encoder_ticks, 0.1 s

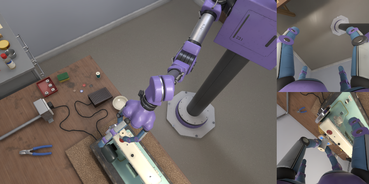R joints 60 -4 69 25 -118 -34, 852 -271 374, 54 -19 -82, 33 95 0, 19, tips 0 -19 178, 116 0 177, 0 19 179, -117 0 177. L joints 24 146 122 -64 105 -105, 329 364 560, 0 0 -100, 0 -100 0, 195, tips 0 110 179, 110 0 179, 0 -110 179, -110 0 179. Camera 1045 -140 1174, -43 -21 -88, -55 83 7
2726,2004,2838,2336,708,1658,19,0,-19,178,116,0,177,0,19,179,-117,0,177,2324,3707,3441,1321,3241,848,195,0,110,179,110,0,179,0,-110,179,-110,0,179

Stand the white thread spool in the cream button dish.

2736,2004,2835,2342,699,1662,5,0,-13,175,116,0,177,0,7,173,-116,0,177,2324,3707,3441,1321,3241,848,195,0,110,179,110,0,179,0,-110,179,-110,0,179
